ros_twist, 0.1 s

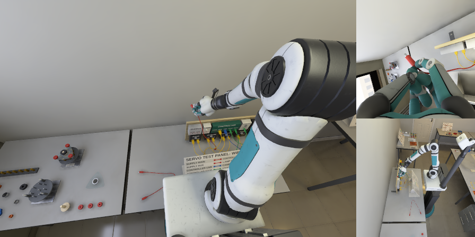R 519 6 1259, 48 49 -73, -83 0 -55, 16, tips 0 32 87, 11 -4 145, -8 -8 125, -5 -1 140, 18 4 102. Base. Camera 15 176 1875, 59 -9 -80, -14 -99 0

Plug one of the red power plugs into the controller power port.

twist: {linear: {x: -0.008, y: -0.145, z: 0.061}, angular: {x: 0.07, y: -0.08, z: -0.20}}
gripper: {position: 0.027}
thumb: {thumb_x: 0.000, thumb_y: 0.000, thumb_z: 0.000}
index: {index_x: 0.000, index_y: 0.000, index_z: 0.000}
middle: {middle_x: 0.000, middle_y: 0.000, middle_z: 0.000}
ring: {ring_x: 0.000, ring_y: 0.000, ring_z: 0.000}
little: {little_x: 0.000, little_y: 0.000, little_z: 0.000}
cmd_vel: {linear: {x: 0.000, y: 0.000}, angular: {z: 0.00}}
